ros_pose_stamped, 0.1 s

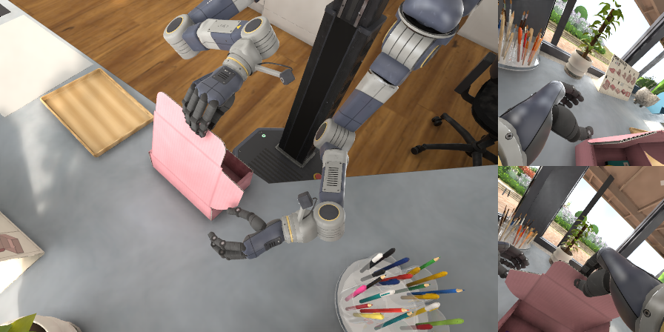R 538 -1 1033, 57 6 -82, 82 8 57, 0, tips 15 39 124, 17 52 124, 5 51 125, -13 51 121, -28 56 108. L 620 141 893, 17 -92 -34, -98 -18 1, 57, tips 15 -11 124, 21 -82 125, 4 -83 126, -12 -82 121, -28 -84 109. Base. Camera 808 282 1554, -45 -26 -86, -65 75 11
right_pose: {position: {x: 0.5377, y: -0.0010, z: 1.0330}, orientation: {x: 0.639, y: 0.709, z: 0.223, w: 0.199}}
right_gripper: {position: 0.0000}
right_thumb: {thumb_x: 0.0147, thumb_y: 0.0394, thumb_z: 0.1240}
right_index: {index_x: 0.0169, index_y: 0.0524, index_z: 0.1242}
right_middle: {middle_x: 0.0045, middle_y: 0.0514, middle_z: 0.1247}
right_ring: {ring_x: -0.0127, ring_y: 0.0512, ring_z: 0.1210}
right_little: {little_x: -0.0275, little_y: 0.0562, little_z: 0.1084}
left_pose: {position: {x: 0.6202, y: 0.1409, z: 0.8927}, orientation: {x: 0.631, y: -0.522, z: 0.439, w: 0.369}}
left_gripper: {position: 0.0567}
left_thumb: {thumb_x: 0.0145, thumb_y: -0.0108, thumb_z: 0.1244}
left_index: {index_x: 0.0211, index_y: -0.0823, index_z: 0.1253}
left_middle: {middle_x: 0.0039, middle_y: -0.0828, middle_z: 0.1257}
left_ring: {ring_x: -0.0124, ring_y: -0.0823, ring_z: 0.1211}
left_little: {little_x: -0.0279, little_y: -0.0844, little_z: 0.1094}
base: {forward: 0.0000, left: 0.0000, turn_left: 0.000}

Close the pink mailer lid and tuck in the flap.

right_pose: {position: {x: 0.5406, y: -0.0003, z: 1.0338}, orientation: {x: 0.641, y: 0.709, z: 0.220, w: 0.196}}
right_thumb: {thumb_x: 0.0178, thumb_y: 0.0674, thumb_z: 0.1110}
right_index: {index_x: 0.0193, index_y: 0.0375, index_z: 0.1175}
right_middle: {middle_x: 0.0049, middle_y: 0.0434, middle_z: 0.1207}
right_ring: {ring_x: -0.0120, ring_y: 0.0483, ring_z: 0.1200}
right_little: {little_x: -0.0275, little_y: 0.0568, little_z: 0.1088}
left_pose: {position: {x: 0.6202, y: 0.1405, z: 0.8929}, orientation: {x: 0.631, y: -0.522, z: 0.439, w: 0.369}}
left_gripper: {position: 0.0564}
left_thumb: {thumb_x: 0.0144, thumb_y: -0.0111, thumb_z: 0.1244}
left_index: {index_x: 0.0211, index_y: -0.0824, index_z: 0.1253}
left_middle: {middle_x: 0.0038, middle_y: -0.0826, middle_z: 0.1257}
left_ring: {ring_x: -0.0124, ring_y: -0.0825, ring_z: 0.1212}
left_little: {little_x: -0.0279, little_y: -0.0842, little_z: 0.1094}
base: {forward: -0.0001, left: 0.0001, turn_left: 0.000}
